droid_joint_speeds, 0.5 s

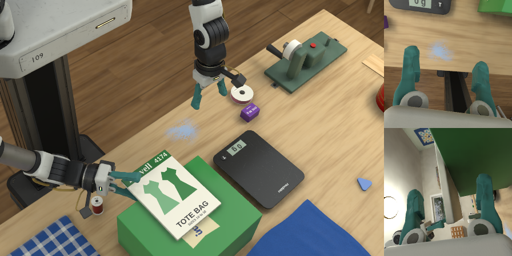R joints 53 98 36 102 -80 -55 67, 501 -100 145, 81 59 0, 0 0 -100, 72. L joints 9 32 9 116 -8 22 -2, 461 174 230, 17 -3 -99, -14 -99 0, 72. Torso joints 888. Camera 949 -476 1149, -38 47 -79, 69 72 9

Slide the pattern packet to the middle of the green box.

[0.24, -0.13, -0.19, 0.26, -0.10, -0.06, -0.14, 0.00, -0.11, 0.05, -0.02, -0.06, -0.02, -0.03, 0.08, 0.00, 0.004]
